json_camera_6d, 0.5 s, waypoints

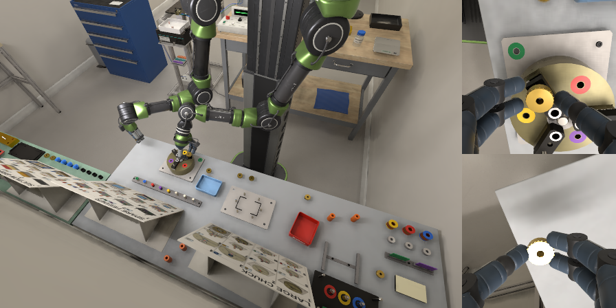R -506 -84 1184, 4 58 81, 82 45 -36, 17, tips 0 -18 145, 12 16 146, -12 16 146. L -208 -1 1079, 5 57 82, -52 72 -47, 28, tips 0 23 146, 12 -22 147, -12 -22 147. Base. Camera 1808, -4 -58 -81
{"right": {"position": [-0.506, -0.084, 1.184], "rotation": [0.572, -0.682, 0.455, 0.819, 0.447, -0.360], "gripper": 0.017, "thumb": [0.000, -0.018, 0.145], "index": [0.012, 0.016, 0.146], "middle": [-0.012, 0.016, 0.146]}, "left": {"position": [-0.208, -0.001, 1.079], "rotation": [0.852, 0.401, -0.335, -0.520, 0.716, -0.466], "gripper": 0.028, "thumb": [0.000, 0.023, 0.146], "index": [0.012, -0.022, 0.147], "middle": [-0.012, -0.022, 0.147]}, "base": [0.000, 0.000, 0.000]}

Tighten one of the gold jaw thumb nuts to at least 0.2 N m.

{"right": {"position": [-0.505, -0.084, 1.183], "rotation": [0.562, -0.690, 0.456, 0.826, 0.439, -0.354], "gripper": 0.002, "thumb": [0.000, -0.009, 0.142], "index": [0.012, 0.009, 0.144], "middle": [-0.012, 0.007, 0.143]}, "left": {"position": [-0.209, -0.001, 1.078], "rotation": [0.991, -0.128, 0.028, 0.121, 0.812, -0.571], "gripper": 0.029, "thumb": [0.000, 0.024, 0.146], "index": [0.012, -0.022, 0.147], "middle": [-0.012, -0.022, 0.147]}, "base": [0.000, 0.000, 0.000]}
